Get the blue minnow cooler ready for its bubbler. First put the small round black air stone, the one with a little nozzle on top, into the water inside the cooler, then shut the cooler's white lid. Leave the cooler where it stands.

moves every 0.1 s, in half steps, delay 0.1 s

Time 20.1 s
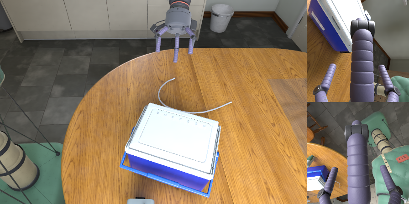C549 R345569263500600500400500493102e286476320 L521606393490555417482417447101e450543412

hold
hold
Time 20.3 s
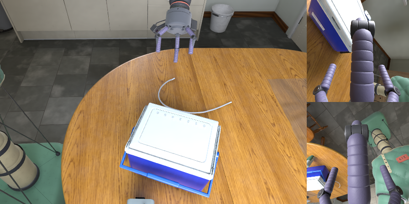C549 R345569263500600500400500493102e286476320 L521606393490555417482417447101e450543412

hold
hold
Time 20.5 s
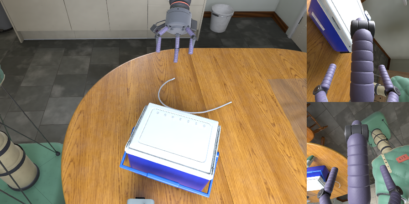C549 R345569263500600500400500493102e286476320 L521606393490555417482417447101e450543412

hold
hold
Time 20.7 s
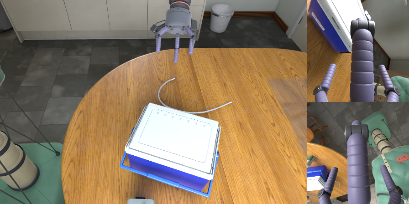C549 R345569263500600500400500493102e286476320 L521606393490555417482417447101e450543412

hold
hold
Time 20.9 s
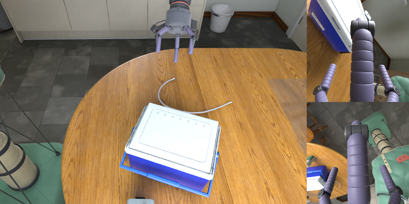C549 R345569263500600500400500493102e286476320 L521606393490555417482417447101e450543412

hold
hold
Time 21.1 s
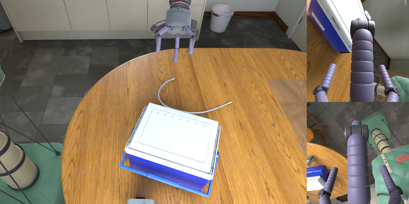C549 R345569263500600500400500493102e286476320 L521606393490555417482417447101e450543412

done
